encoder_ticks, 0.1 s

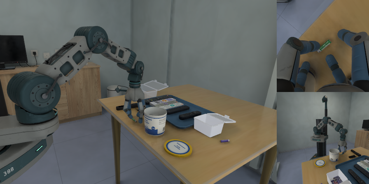R joints -34 -31 48 76 0 56 20, 390 528 40, 0 0 -100, 70 71 0, 25, tips 0 -22 158, 55 0 164, 0 22 158, -59 0 165. Torso joints 524. Camera 619 -315 443, -23 93 -30, 97 24 1
1656,1690,2596,2916,2045,2681,2281,25,0,-22,158,55,0,164,0,22,158,-59,0,165,524

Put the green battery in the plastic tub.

1651,1689,2595,2914,2046,2685,2287,24,0,-22,157,53,0,163,0,21,157,-58,0,164,524
